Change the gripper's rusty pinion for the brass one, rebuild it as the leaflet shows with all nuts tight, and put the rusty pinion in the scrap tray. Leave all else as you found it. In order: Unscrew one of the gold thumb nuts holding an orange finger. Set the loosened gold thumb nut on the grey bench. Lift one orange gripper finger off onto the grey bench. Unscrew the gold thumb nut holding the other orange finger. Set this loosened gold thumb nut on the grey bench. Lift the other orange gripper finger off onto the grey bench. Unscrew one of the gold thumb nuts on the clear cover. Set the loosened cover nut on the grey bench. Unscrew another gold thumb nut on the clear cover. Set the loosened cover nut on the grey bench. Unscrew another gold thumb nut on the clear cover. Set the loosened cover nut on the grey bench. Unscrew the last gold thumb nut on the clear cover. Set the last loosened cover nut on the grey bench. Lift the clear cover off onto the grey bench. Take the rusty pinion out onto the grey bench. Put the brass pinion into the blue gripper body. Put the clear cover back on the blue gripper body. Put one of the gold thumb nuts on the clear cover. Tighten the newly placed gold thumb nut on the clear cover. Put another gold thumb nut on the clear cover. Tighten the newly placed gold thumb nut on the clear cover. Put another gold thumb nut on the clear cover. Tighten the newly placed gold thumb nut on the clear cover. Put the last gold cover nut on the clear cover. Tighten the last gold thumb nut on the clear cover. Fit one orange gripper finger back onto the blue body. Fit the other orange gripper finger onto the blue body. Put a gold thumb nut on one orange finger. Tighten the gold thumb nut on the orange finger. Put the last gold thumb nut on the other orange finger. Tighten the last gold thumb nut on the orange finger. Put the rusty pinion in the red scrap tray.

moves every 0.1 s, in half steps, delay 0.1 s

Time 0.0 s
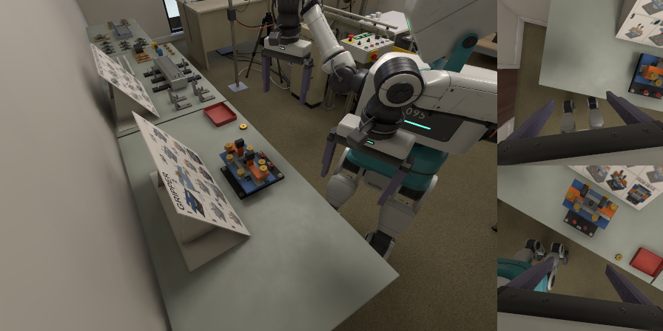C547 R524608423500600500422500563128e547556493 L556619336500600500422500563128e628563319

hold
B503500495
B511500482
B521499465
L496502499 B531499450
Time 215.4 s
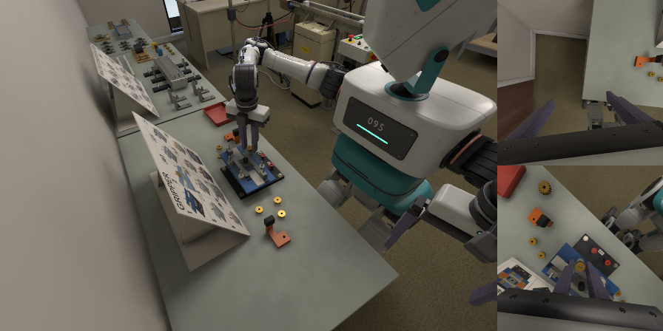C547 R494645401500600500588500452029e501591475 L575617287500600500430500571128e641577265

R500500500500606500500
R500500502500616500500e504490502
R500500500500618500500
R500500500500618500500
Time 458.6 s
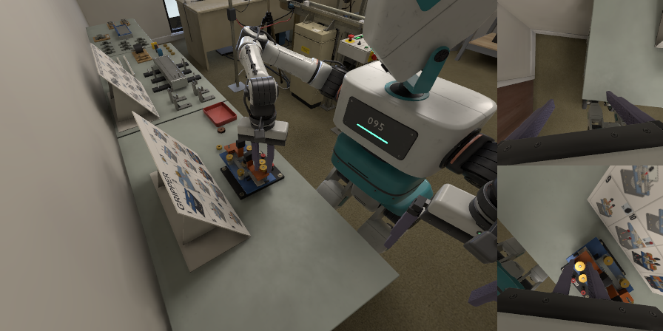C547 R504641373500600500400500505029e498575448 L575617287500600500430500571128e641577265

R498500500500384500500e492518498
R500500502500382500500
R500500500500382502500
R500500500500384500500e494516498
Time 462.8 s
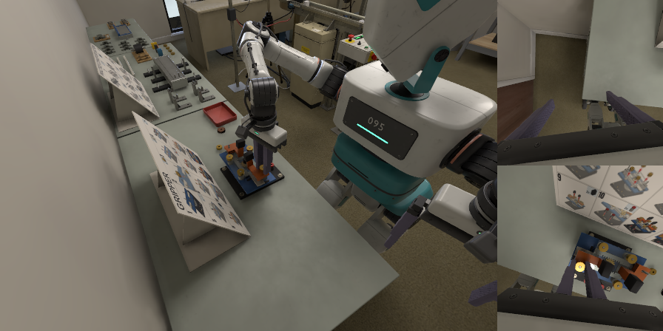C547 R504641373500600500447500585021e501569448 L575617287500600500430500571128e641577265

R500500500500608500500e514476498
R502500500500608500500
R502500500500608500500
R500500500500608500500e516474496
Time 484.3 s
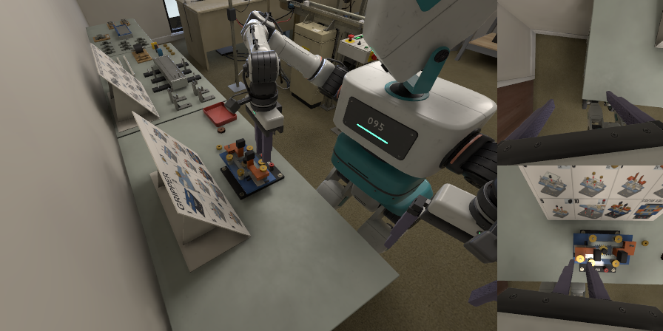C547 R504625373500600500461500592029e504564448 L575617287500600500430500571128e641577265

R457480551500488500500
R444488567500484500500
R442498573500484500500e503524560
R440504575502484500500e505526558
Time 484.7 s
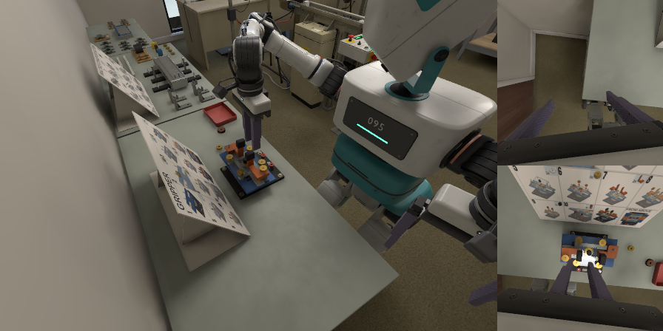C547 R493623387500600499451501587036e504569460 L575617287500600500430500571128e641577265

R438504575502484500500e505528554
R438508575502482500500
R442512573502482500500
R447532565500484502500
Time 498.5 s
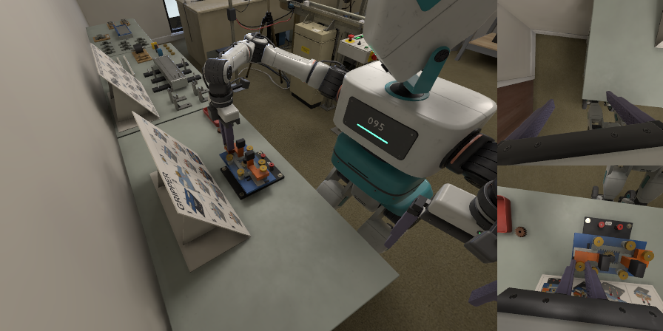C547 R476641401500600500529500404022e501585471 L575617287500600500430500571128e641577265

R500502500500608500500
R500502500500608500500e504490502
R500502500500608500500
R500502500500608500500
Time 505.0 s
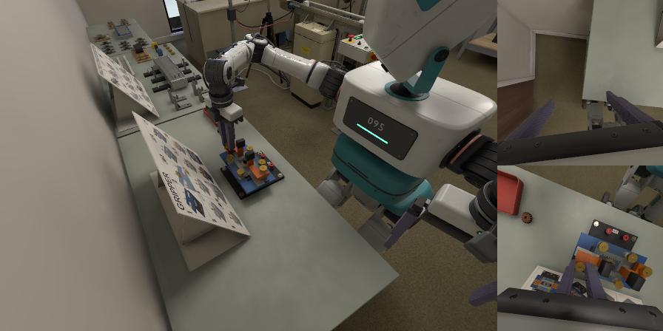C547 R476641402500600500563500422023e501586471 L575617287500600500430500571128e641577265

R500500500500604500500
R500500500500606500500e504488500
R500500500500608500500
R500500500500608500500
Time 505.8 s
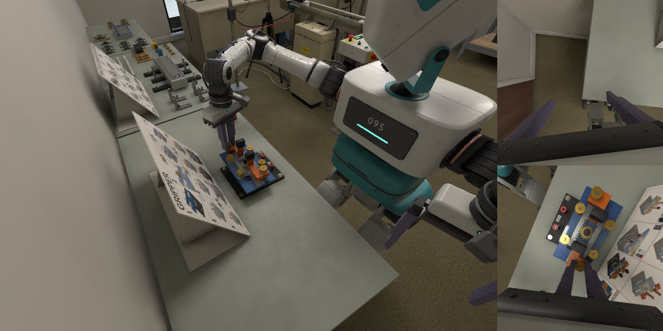C547 R476641402500600500421500439023e502583471 L575617287500600500430500571128e641577265

R498500500500608500500
R500500500500608500500
R500500500500608500500e504488498
R500500500500608500500
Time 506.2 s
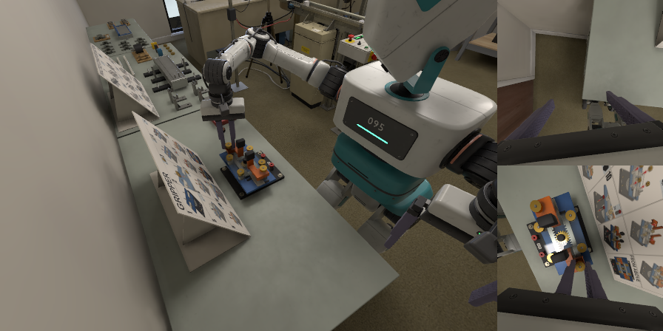C547 R475641402500600500401500517023e503581471 L575617287500600500430500571128e641577265

R500500500502608500500
R500500500502608500500e504486498
R500500500500608500500
R500500500500608502500
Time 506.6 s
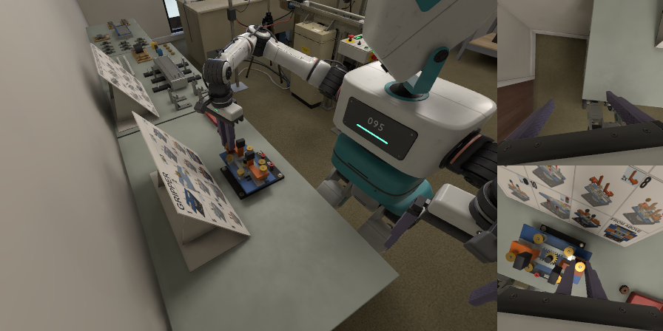C547 R475641402500600500445500583023e503579471 L575617287500600500430500571128e641577265

R500500500500608500500e504488498
R500500500500608500500
R500500498500608500500
R500500500500608500500e506486496
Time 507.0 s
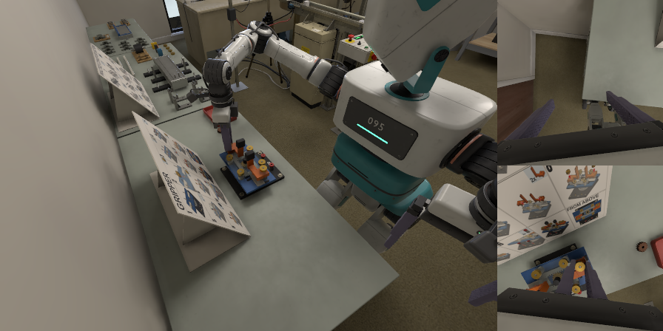C547 R475641402500600500523500597023e504577471 L575617287500600500430500571128e641577265

R500500500500608500500
R500500500500608500500
R500500500500608500500e504486496
R500500500500600500510
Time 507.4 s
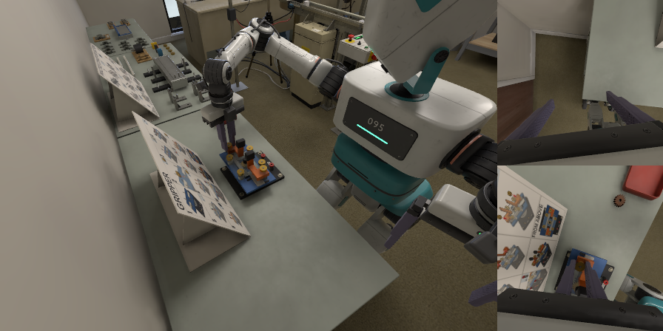C547 R475641402500600500587500549023e505574470 L575617287500600500430500571128e641577265

R500500500500562500506
R500500500500522500500
hold
hold
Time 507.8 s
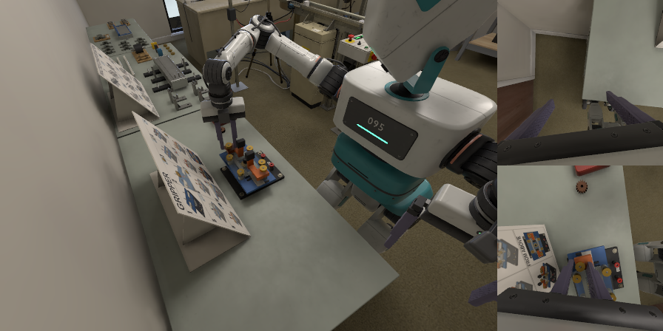C547 R475641402500600500599500513033e506573470 L575617287500600500430500571128e641577265

hold
R500500500500492500500
R500500500500450500500e498502500
R500500500500406500500
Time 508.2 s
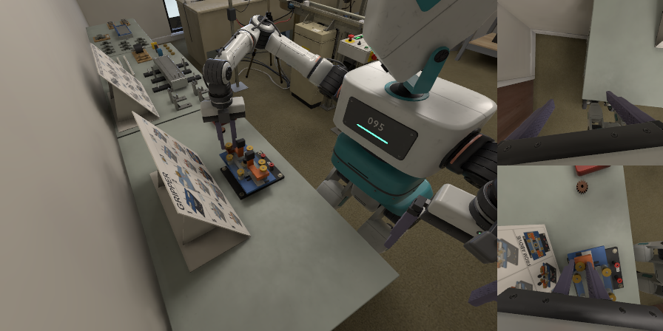C547 R475641402500600500596500529029e506573470 L575617287500600500430500571128e641577265

R500500500500388500500
R500502500500384500500e496512500
R500502500500382500500
R500500500500384500500
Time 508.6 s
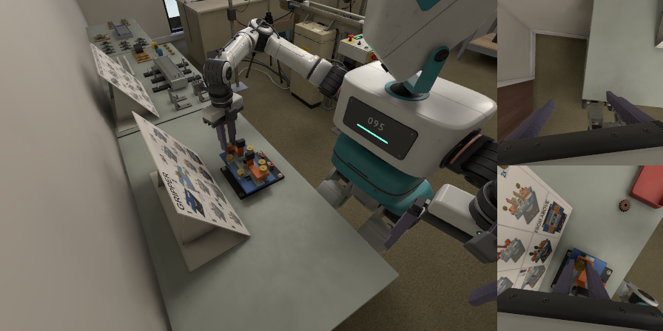C547 R475641402500600500550500587029e504576471 L575617287500600500430500571128e641578265

R500500500500384500500e494510500
R500500500500384500500
R500500500500382500500
R500502500502382500500e496508498
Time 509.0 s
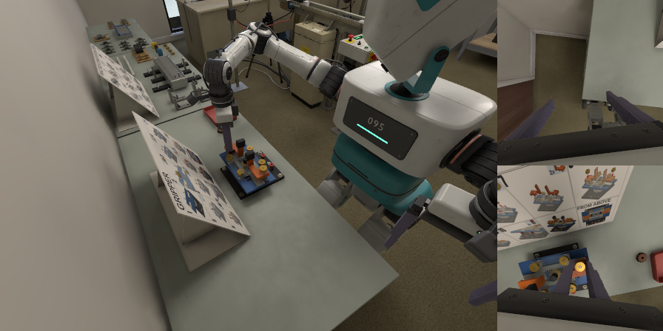C547 R476641401500600500464500593029e503579471 L575617287500600500430500571128e641577265

R498500500502384500500
R500498500500384500500
R500500500500384500500e498508502
R500502500500384500500
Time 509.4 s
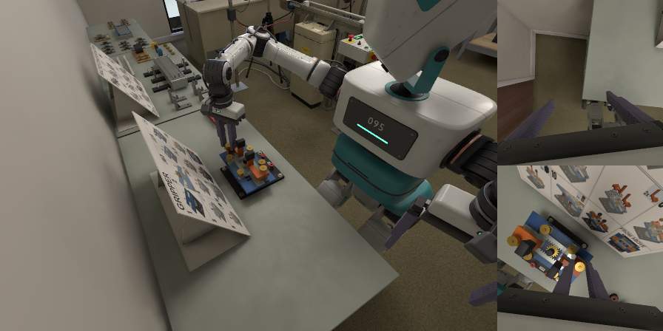C547 R475641402500600500405500532029e502581471 L575617287500600500430500571128e641577265

R500500500500382500500
R500500500500382500500e498506500
R500500500500384500500
R500498500500384500500
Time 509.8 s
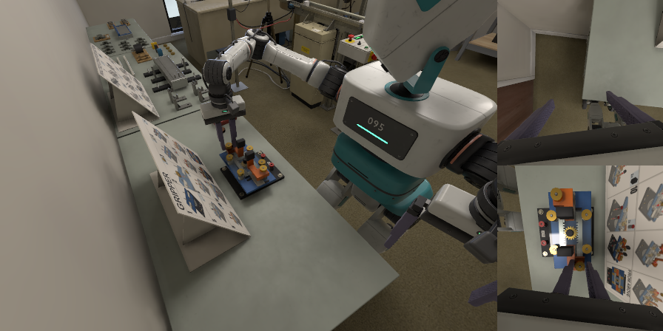C547 R475641401500600500416500446029e502583471 L575617287500600500430500571128e641577265

R500500500500384500500e498508500
R500500500500384500500
R500500500500384500500
R500502500500384500500e498506500
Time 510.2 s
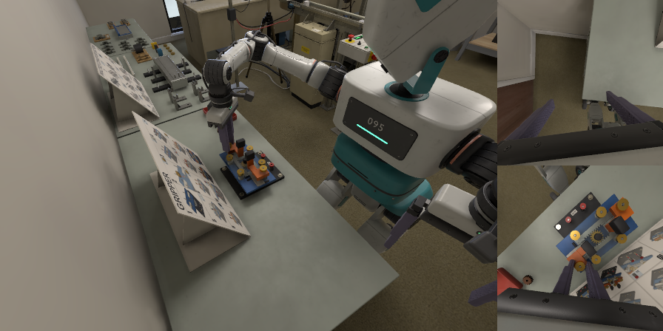C547 R476641401500600500488500401029e501586471 L575617287500600500430500571128e641578265

R500500500500382500500
R500500500500390500500
R500500500500432500500
R500500500
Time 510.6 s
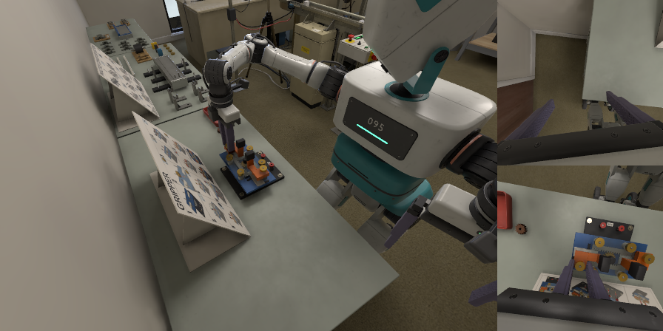C547 R475641402500600500564500423029e501587471 L575617287500600500430500571128e641577265

hold
hold
R500500500500500500471
hold
hold
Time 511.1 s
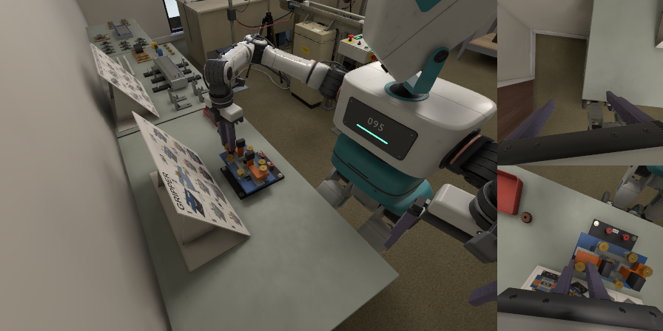C547 R476641401500600500567500426029e501587471 L575617287500600500430500571128e641577265

hold
hold
hold
R500500500500508500500
R500500500500546500500e502490500
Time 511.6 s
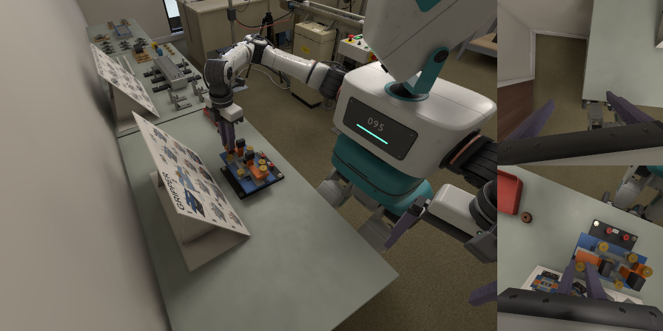C547 R476641402500600500567500426023e501587471 L575617287500600500430500571128e641577265

R500500500500586500500
R500500500500604500500
R500500500500606500500e504492502
R500500500500608500500
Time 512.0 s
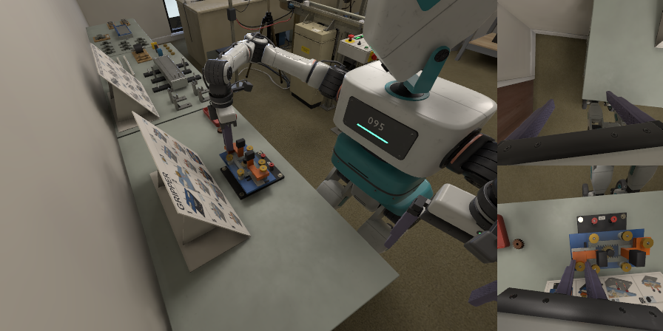C547 R476641402500600500510500400023e501585471 L575617287500600500430500571128e641577265

R500500500500608500500
R500500500500608500500e504490502
R500500500500608500500
R500500500500608500500
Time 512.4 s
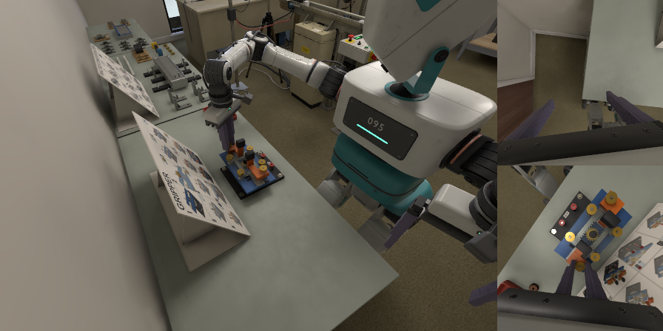C547 R476641402500600500434500425023e502583471 L575617287500600500430500571128e641577265

R500500500500608500500e504490500
R500500500500608500500
R500500500500608500500
R500500500500608500500e504488500
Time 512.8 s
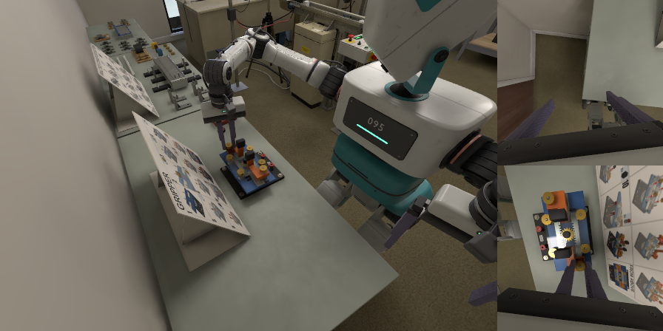C547 R476641402500600500400500497023e502582471 L575617287500600500430500571128e641577265

R500500500500608500500
R500500500500608500500
R500500500500608500500e504488498
R500500500502608500500
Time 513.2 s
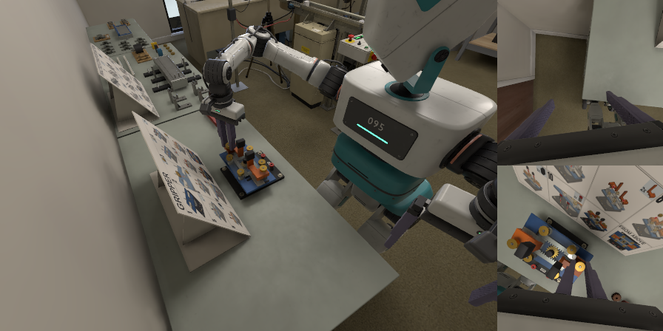C547 R476641402500600500430500571023e503580471 L575617287500600500430500571128e641577265

R500500500502608500500
R500500500500608500500e504488498
R500500500500608502500
R498500500500608502500
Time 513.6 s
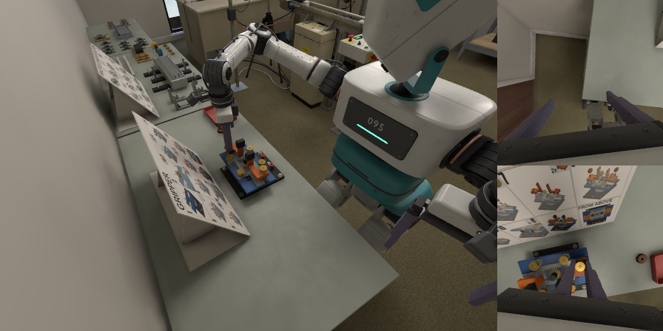C547 R476641402500600500504500600023e504577471 L575617287500600500430500571128e641577265

R498500500500608500500e504486496
R498500500500608500500
R500500500500608500500
R500500500500608500500e506486496
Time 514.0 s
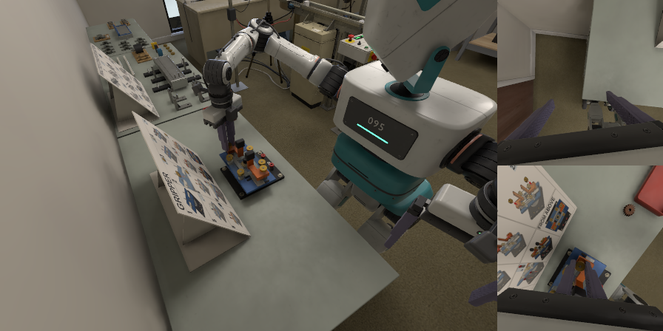C547 R475641401500600500576500565023e505575471 L575617287500600500430500571128e641577265

R500500500500600500510
R500500500500562500506
R500500500500522500500
hold
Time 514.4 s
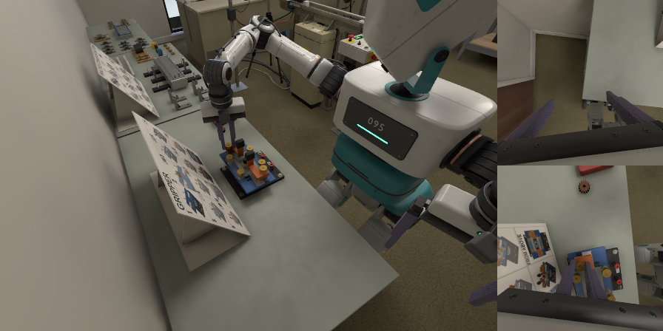C547 R475642401500600500599500513023e506573470 L575617287500600500430500571128e641577265

hold
hold
R500500500500492500500
R500500500500450500500
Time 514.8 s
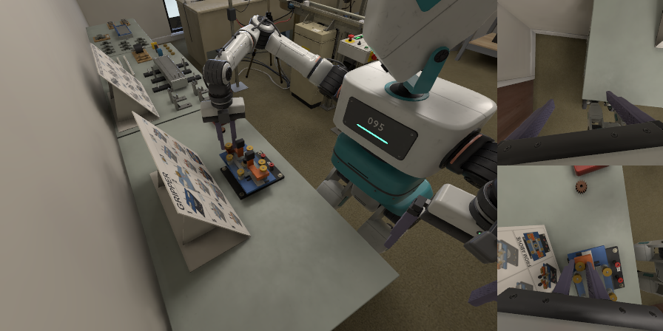C547 R475641401500600500599500515029e506573470 L575617287500600500430500571128e641577265

R500500500500406500500e496508502
R500502500500386500500
R500500500500384500500
R500500502500384500500e496512500
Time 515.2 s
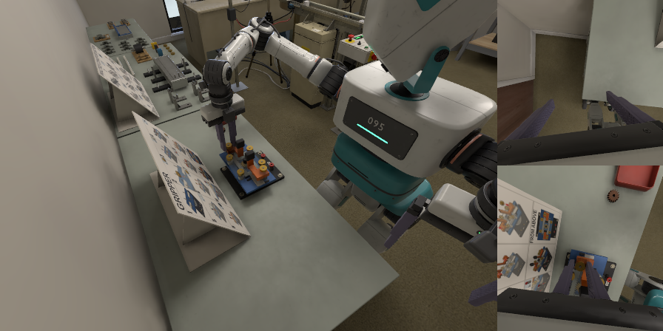C547 R475642401500600500568500573029e504576471 L575617287500600500430500571128e641577265

R500500500500382500500
R500500500500382500500
R500500500502384500500e494508498
R500500500502384500500
